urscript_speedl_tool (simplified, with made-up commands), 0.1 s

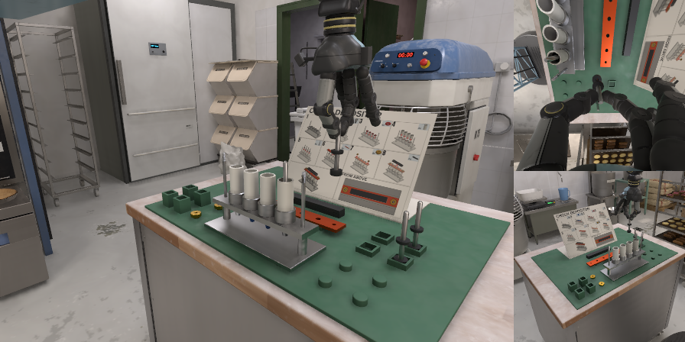R 167 103 666, 5 100 5, 72 -7 69, 4, tips 0 -14 175, 30 94 176, 0 13 178, -30 103 173. Camera 1277, -1 28 96, 100 2 0

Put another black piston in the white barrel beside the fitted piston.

speedl(in_tool([0.166, -0.168, -0.042, 0.00, 0.00, 0.00]), a=5)
rq_move(255)
set_thumb([0.000, 0.000, 0.000])
set_index([0.000, 0.000, 0.000])
set_middle([0.000, 0.000, 0.000])
set_ring([0.000, 0.000, 0.000])
